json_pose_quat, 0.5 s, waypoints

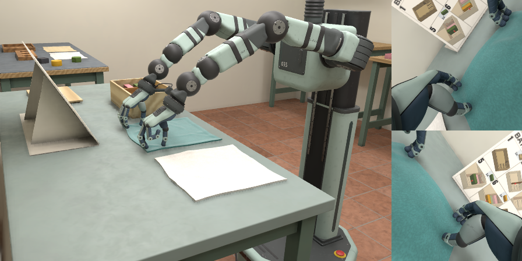R 698 -102 15, 2 0 -100, 99 10 2, 39, tips 13 13 104, 17 65 105, 3 65 105, -10 65 102. L 699 93 15, 1 0 -100, -99 11 -1, 39, tips 13 -12 105, 20 -64 106, 5 -65 105, -8 -34 55. Base. Camera 1055 1048 423, -43 -84 -34, -89 45 2
{"right": {"position": [0.698, -0.102, 0.015], "rotation": [0.007, 0.670, 0.742, 0.006], "gripper": 0.039, "thumb": [0.013, 0.013, 0.104], "index": [0.017, 0.065, 0.105], "middle": [0.003, 0.065, 0.105], "ring": [-0.010, 0.065, 0.102]}, "left": {"position": [0.699, 0.093, 0.015], "rotation": [0.005, -0.666, 0.746, -0.005], "gripper": 0.039, "thumb": [0.013, -0.012, 0.105], "index": [0.020, -0.064, 0.106], "middle": [0.005, -0.065, 0.105], "ring": [-0.008, -0.034, 0.055]}, "base": [0.000, 0.000, 0.000]}

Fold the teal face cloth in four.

{"right": {"position": [0.698, -0.102, 0.013], "rotation": [0.007, 0.671, 0.742, 0.005], "gripper": 0.023, "thumb": [0.013, 0.020, 0.104], "index": [0.017, 0.055, 0.106], "middle": [0.003, 0.056, 0.105], "ring": [-0.010, 0.056, 0.102]}, "left": {"position": [0.700, 0.092, 0.013], "rotation": [0.005, -0.666, 0.746, -0.006], "gripper": 0.022, "thumb": [0.013, -0.021, 0.105], "index": [0.020, -0.052, 0.105], "middle": [0.005, -0.055, 0.105]}}
